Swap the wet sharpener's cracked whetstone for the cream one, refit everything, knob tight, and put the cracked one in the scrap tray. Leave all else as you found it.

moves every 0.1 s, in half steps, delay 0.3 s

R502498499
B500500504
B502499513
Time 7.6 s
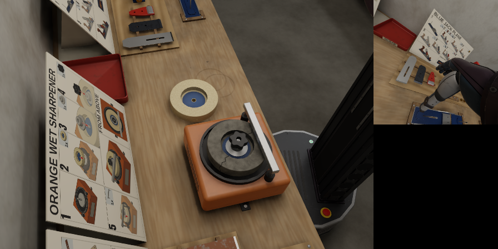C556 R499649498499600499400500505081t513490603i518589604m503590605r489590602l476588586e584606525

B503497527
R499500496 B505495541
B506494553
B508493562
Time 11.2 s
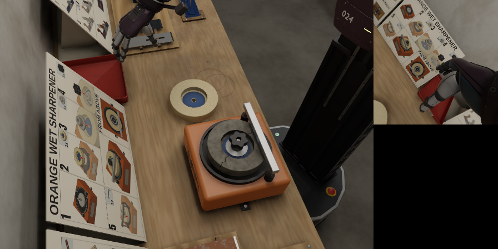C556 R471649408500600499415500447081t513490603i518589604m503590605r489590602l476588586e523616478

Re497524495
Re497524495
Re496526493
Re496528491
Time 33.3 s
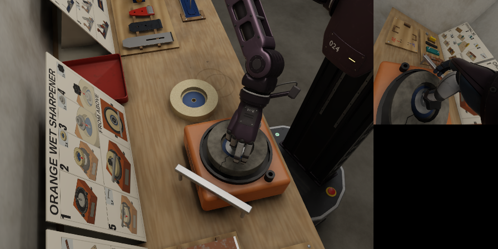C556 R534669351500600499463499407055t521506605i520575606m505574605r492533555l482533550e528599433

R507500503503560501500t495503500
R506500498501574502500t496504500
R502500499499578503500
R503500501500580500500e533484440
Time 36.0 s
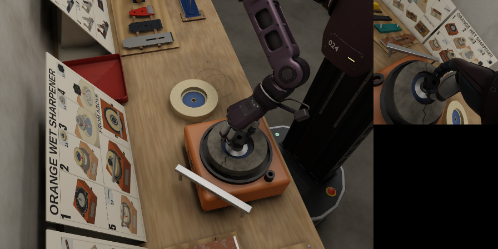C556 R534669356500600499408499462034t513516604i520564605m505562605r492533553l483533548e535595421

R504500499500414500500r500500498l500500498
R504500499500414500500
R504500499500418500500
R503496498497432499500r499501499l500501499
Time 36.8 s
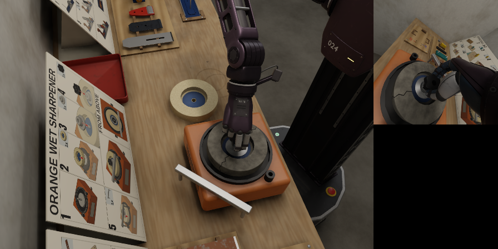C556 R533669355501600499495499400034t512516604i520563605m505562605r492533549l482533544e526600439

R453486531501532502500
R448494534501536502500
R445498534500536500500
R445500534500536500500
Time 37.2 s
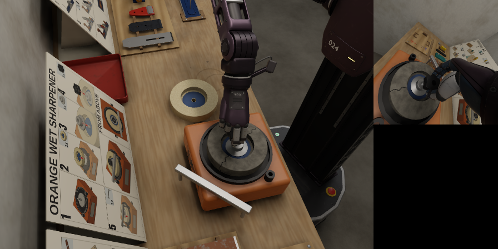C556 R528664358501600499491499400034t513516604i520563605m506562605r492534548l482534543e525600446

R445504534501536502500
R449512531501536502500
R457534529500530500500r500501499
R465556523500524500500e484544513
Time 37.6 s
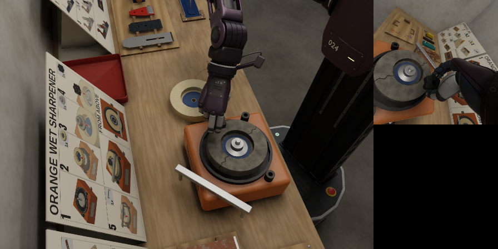C556 R518664364501600499469499405034t513516604i520563605m506562605r492535548l482535543e524599450

R481570515
R494568506
R502546499
R503526498
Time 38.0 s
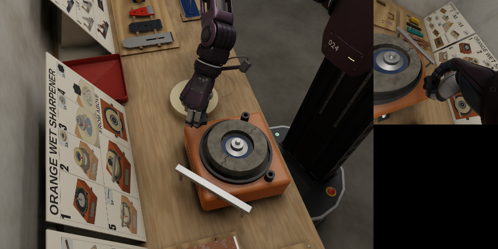C556 R509670371501600499449499414034t513516604i520563605m506562605r492535547l482535543e523603454

R504514499
R503508501500502500500
hold
hold
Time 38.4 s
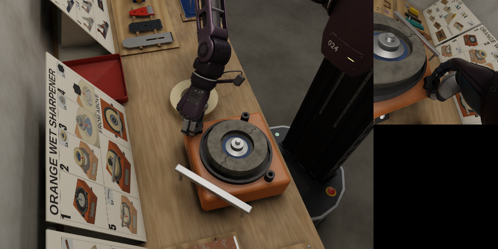C556 R507681371501600499448499415034t513516604i520563605m506562605r492535547l482535543e521610453

R503502501t502515497i499492499m499492498
R504500499t500503500i500498500m500498500
R504498499t500498500i500501500m500501500
R504492499t500497500i500503500m500504500
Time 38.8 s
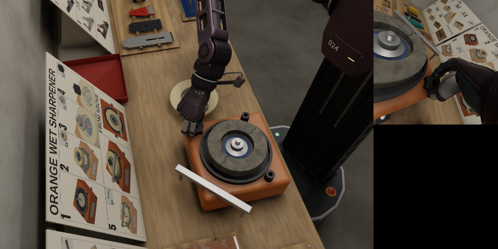C556 R507682371501600499447499415034t513516604i520563605m505562605r492535547l482535543e521610453

R504468499t500494500i500506500m500506500r500500501l500500501
R505440497m500505500r500500503l500500502
R521422488t500497500i500502500r500499503l500499502
R540424476r500499505l501498505e518448488
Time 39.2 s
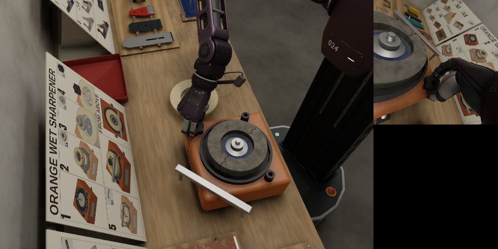C556 R508679371501600499447499415042t513512604i520567606m505566605r492535547l482535543e521609453

R565452460t500501500l500499503
R585484447r500500503l500500503
R596500439r500500502
R592506444
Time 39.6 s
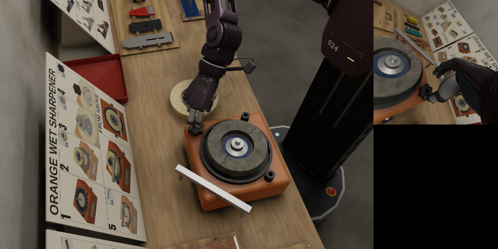C556 R515666367501600499447499415047t512510604i520569606m505569605r492534552l482533548e524600451

R567526460r500500502l500500501
R537546480
R513548494
R504536499
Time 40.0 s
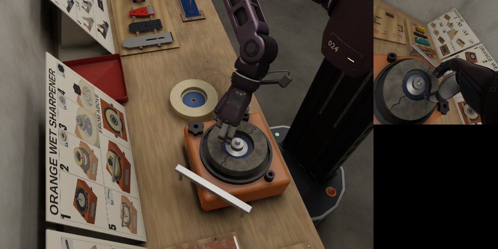C556 R532668356500600499447499415046t513510605i520569606m505569605r492534554l482533549e527599437

R503520501
R502510499
R502504499
hold
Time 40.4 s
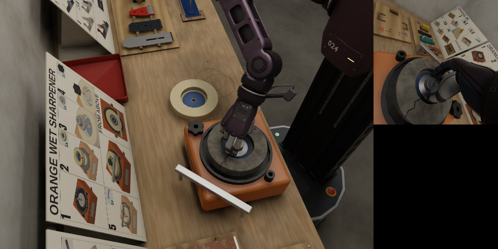C556 R533675356501600499447500415046t513510605i520569606m505569605r492534555l482533549e526603434

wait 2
Rt500505500i500495500m500495500
hold
Ri500495500m500495500
Rt500504500i500494500m500495500
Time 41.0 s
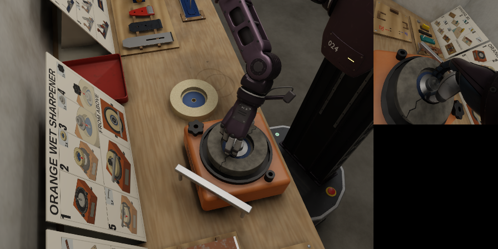C556 R533676356501600499447499415046t513510605i520569606m505569605r492534555l482533549e525604434

Rt500504500i500494500m500495500
Rt500504500i500494500m500495500
Rt500504500i500494500m500495500
Rt500505500i500493500m500495500
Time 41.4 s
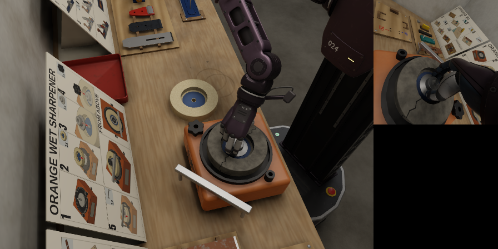C556 R533676356501600499447499415035t513515605i520563606m505563605r492534555l482533549e525604434

R503492501t500501500i500498500m500499500
R503476501t501510498i499495498m500496498r500500499l501500500e507478503
R504460499t502518495i498491497m500492497r500500497l501500498
R504450499t502524493i498488496m499490496
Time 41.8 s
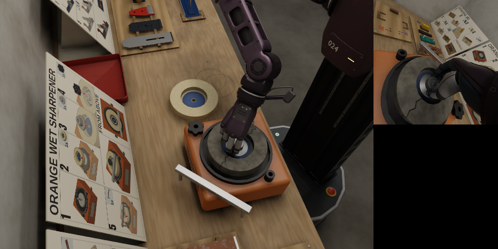C556 R533676356501600499447499415026t513518605i521557606m505557606r492534555l482533549e526604434

R491452508m499490496
R467458522t502523493i498487496m499488496r500500498l500500498
R442472538r500500498
R420490550r500500498l500500498
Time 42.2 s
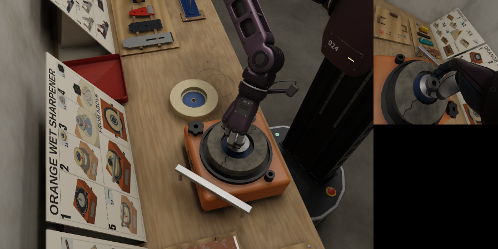C556 R533668356501600499447499415023t513521604i520556605m505557605r492534553l482533548e527598436

R412502555
R410512557501498502500r500500498l500501498e487520561
R432530542e490522543
R465552520e488532515
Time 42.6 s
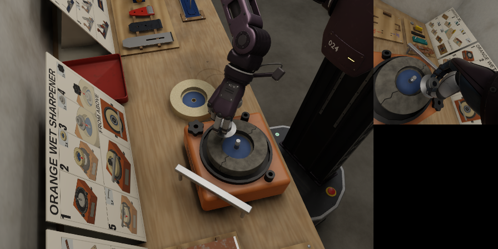C556 R522664362501600499447499415023t513520605i520555605m504556605r492534551l482533546e525598446

R491556504t501523492r500501498l500501499e489532498
R499542498t500516495i499492498m501492497e492522496
R502522499l500501499e496512498
R504510502r499501499e498506501
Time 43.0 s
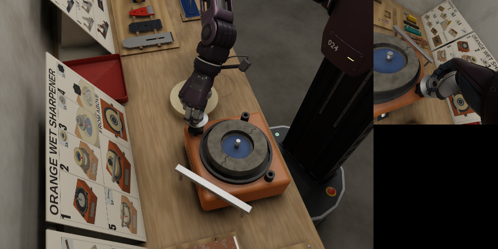C556 R508670371500600499448499415023t513520605i520555605m504556605r492534549l482534544e523603454

R504504502
hold
hold
hold
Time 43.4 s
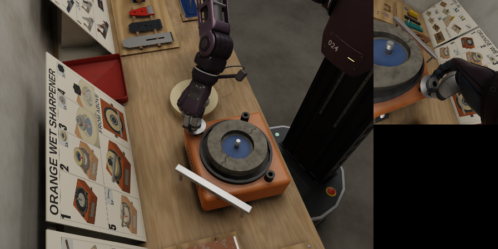C556 R508676371500600499448499415023t512520604i520555605m505557605r492535547l482536543e522607454

Rt501509498i500495499m500495498
Rt500501500i500499500m500499500
R502496499t500498500i500502500m500502500
R502490499t500497500i499504500m500504500
R503472501t500492500i500511500m500510500r500500501l500500501
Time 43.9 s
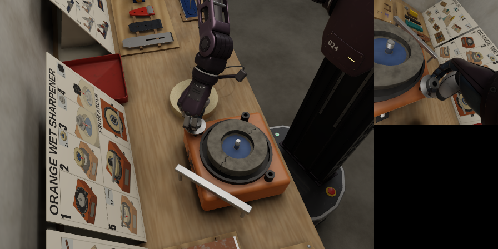C556 R508676372500600499448499415024t512520604i520555606m506557606r491536547l482536543e522607454

R507454500498502501500t501492500i500511500r500500503l500499502
R526446495495508503500t501496500i500507500r500499503l501498505
R548448490494516506500r500498505l500499503
R568468484492524510500r500500503l501498503
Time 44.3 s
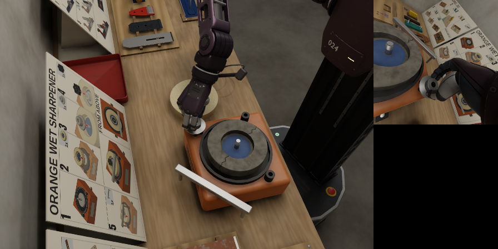C556 R507674372500600499447499415033t512515604i520560606m506562606r491536547l481536543e522606454

R576486481491528511500r500500503l501499503
R581498481489530512500
R582498479487530513500r500500502e517484427
R583500481487530513500l500500501e532468410
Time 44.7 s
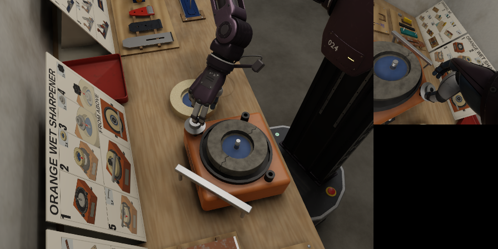C556 R516665370496600495439494421044t513511604i520567606m506568606r491534552l482534547e524600453

R583502481487530513500e548456394
R583506481489532512500r500499501e565454383
R576512481489530509500e581458382
R553524486493520507500e572472409
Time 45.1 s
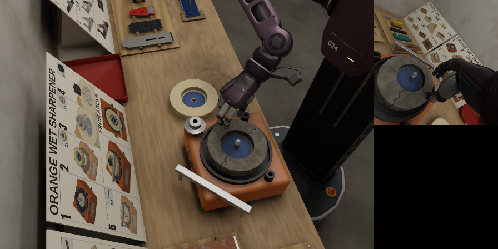C556 R533664366483598488424479439044t513511604i520567606m506568606r491534555l482533550e530594434

R527530494496510505500e549488439
R509524499e522500469
R502512499e508504487
R502506499
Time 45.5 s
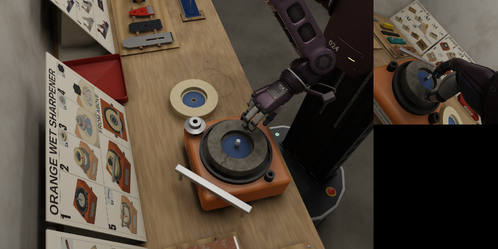C556 R546668363474595485416470454044t513511604i520567606m506568606r491534556l482533550e544588414

hold
hold
hold
hold
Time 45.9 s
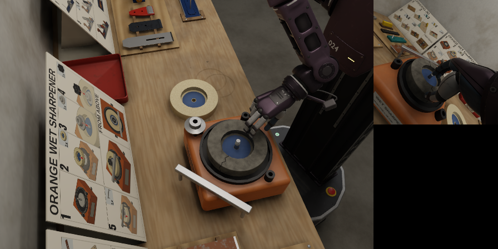C556 R547670363474595485416470455044t513511604i520567606m506568606r491534556l482533550e545588413

Ri500501500
Rt500495501i500506501m500503500r500499504l500500501
Rt500487501i499514501m499510501r500501521l501497511
Rt500482499i498516499m498517500r498523542l499508531
Rt500484498i498514497m498518499r498546541l495535538
Rr498553522l493553523
Rr500535504
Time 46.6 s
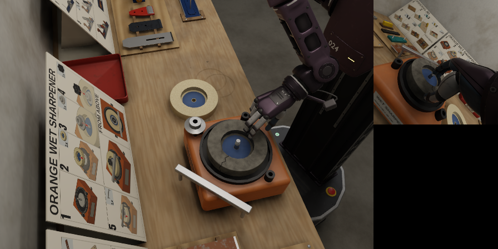C556 R547670363474595485416470455056t513505606i520575607m505572606r492532563l482531554e545588413

Rr500515498l499523494
Rr500505499l500509496
Rt500516501i500489500m500488500r500490499l501494503
Rl500493503
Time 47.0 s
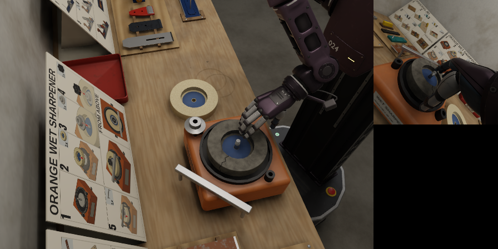C556 R547670363474595485416470455081t513490603i518587605m503589605r489587603l476581589e545588413

Rt500513501i500489500m500488500r500490499l501491504
Rt500510500i500490500m500488500r500488500l500492502
Rt500506500i500495500m500490500r500494500l500491501
Rt500505500i500496500m500495500r500495500
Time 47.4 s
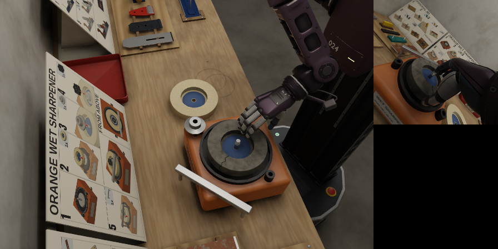C556 R547670363474595485416470455064t513502605i518577606m503580605r489580602l477580590e545588413

Rm500500499r500497500
Rt500509499i500495500m500499500r500497500
Rt500502500i500498500
Rt501510499i500494500m500495500
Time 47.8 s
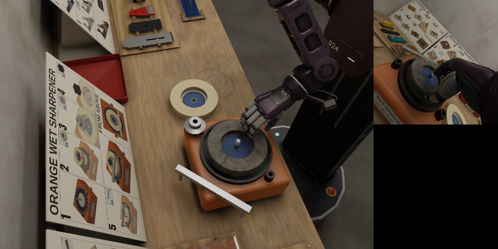C556 R547670363474595485416470455046t513511605i518569605m504568605r489570602l477569591e545588413

Rt500496500i500501500m500499500
hold
R502508499
R502526499
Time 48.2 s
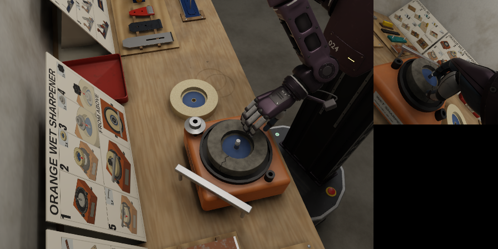C556 R547670363474595485416470455034t513518604i518564606m504566605r489568602l477569591e545588413

R502538499
R502540499
R502530499
R502518499e504510488
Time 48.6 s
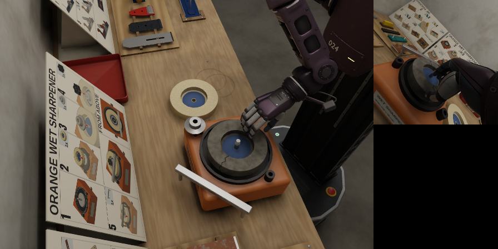C556 R547674363474595485416470455042t513512604i518567606m504567605r489568602l477569591e544592411

hold
hold
Rt500497500
Rt500496500
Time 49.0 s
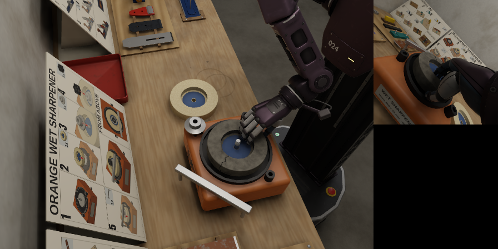C556 R547679362474595485416470455041t513514604i518567606m504567605r489568602l477569591e544595408

hold
Rt500504501i500494500m500494500r500494500l500492500
R503502501t500511501i500488500m500488500r500488500l500487500
R502502499t500510500i500488500m500488500r500488500
R502502499t501508498i500497499m500500499r500498499l500497500
Rt502523492i500492497m500499498r501495499
Rt504536485i499486495m500496497r501494498l501500500
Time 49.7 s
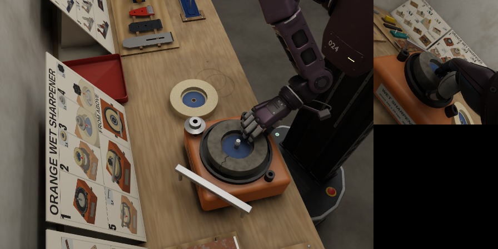C556 R547679362474595485416470455032t512517605i518561606m504561605r489565602l476562591e544595408

Ri499484495m500493498r500494499
Rt504535485i499480494m500489497r500493498l501494500
hold
hold
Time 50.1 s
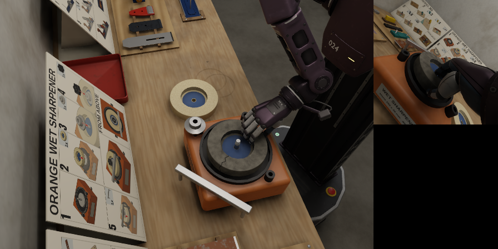C556 R547679362474595485416470454027t513520604i517560605m503560605r490565603l476562591e544595408

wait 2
R500502500497502502500
R501500502495502503500t504534486i501482494m501491497r500494499e512494490
R501498502495502503500e518488488
R501492502496502505500e516488492
R503476501t502533486i499482494
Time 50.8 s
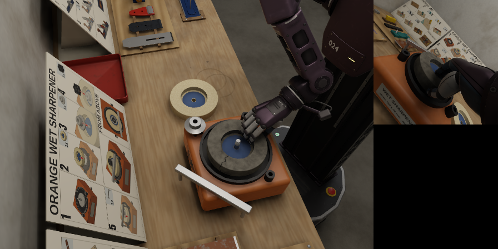C556 R547679362473595485416469454027t513519604i517559605m503559605r489564602l476561592e545595408

R503458501
R503442501e498466530
R501438502e496468534
R501438502
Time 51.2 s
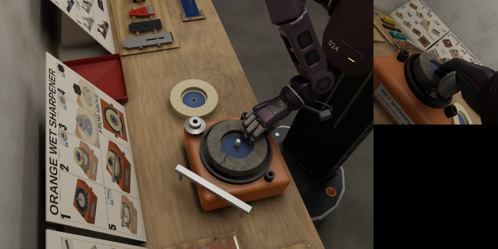C556 R547678362471595484417467455028t513519604i518560606m504559605r489565603l477557592e547592406

R503448501t502532487
R503466501
R503482501
hold
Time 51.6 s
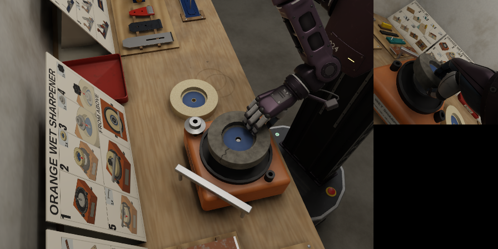C556 R547667362472595484416468455028t513519604i518560606m504560606r489565603l477556591e547586413

hold
hold
R479492516496500505500e508484512
R452490532e500478533
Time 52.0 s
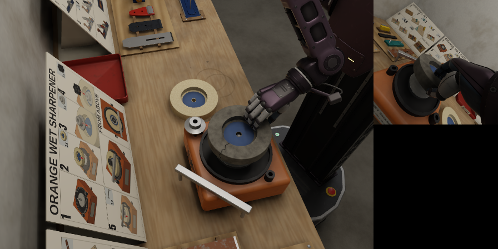C556 R547664362472595484416468456028t513519604i518560606m504559606r489565603l477556591e547583415

R425488547497500507500
R414490554496500508500t501533487r501493498
R409492558496500508500
R411490558496500508500
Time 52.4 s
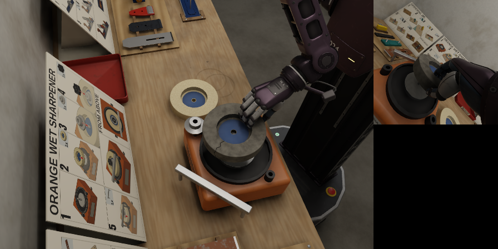C556 R542663365471594483417467456028t513519604i518560606m504559606r489565603l477556591e547581419

R415488561497504507500
R416488565497506507500e457534605
R414490566497510507500e452556616
R416492565497514507500e458568611
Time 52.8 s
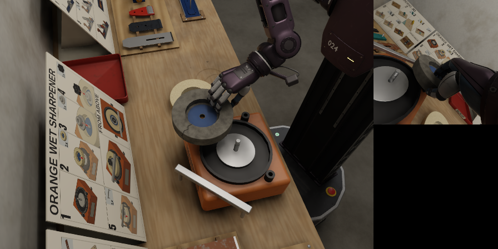C556 R523663376469593481418464456028t513519604i518560606m504559606r490565602l477556591e537581436

R418490561499518506500e469572599
R419490558499522506500e478570586
R418492557499524506500e488558565
R416494558501526504500e494548552
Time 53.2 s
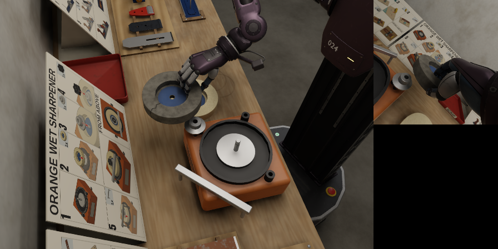C556 R502662391466592483415462463028t513519604i518560606m504559606r490565602l477556591e527594464

R414496559499528503500e496542538
R414498562498530504500e499530532
R415498561499530506500e499520517
R415498561499530506500e497522509
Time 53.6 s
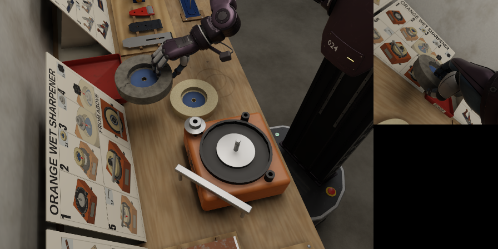C556 R486662402463592489411462476028t513519604i518560606m504559606r490565602l477556591e526603474

R416498555501530504500e493526500
R414502552501530504500e490524488
R415516542501530504500t500533487m500490496r500494499e484526468
R416534529500528507500e480530451
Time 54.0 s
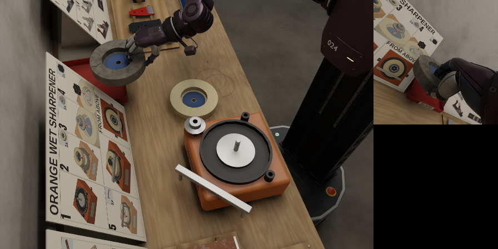C556 R468663415462593496408462496028t513519604i517560606m504559606r490565602l477556591e525608478

R428550511500522507500
R441558501502516506500e479558442
R458568494501512504500e485562448
R473572492501508504500e490554449
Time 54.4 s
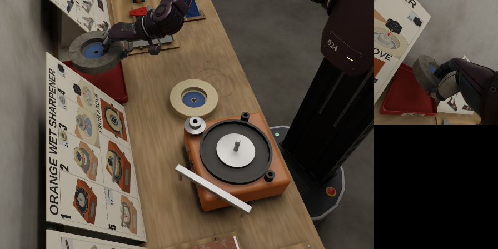C556 R450669425463593505409462516028t513519604i517561606m503559606r490565602l477556591e522614473

R490558492e494542466
R501538494e498528482
R505516497
R507504496
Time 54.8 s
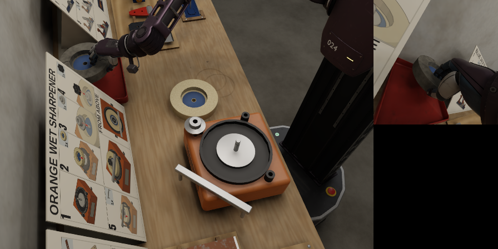C556 R439684426463593509411462525028t512519604i517560606m503560606r490565603l477556591e519625462

hold
hold
R504492499502500506500
R504492499
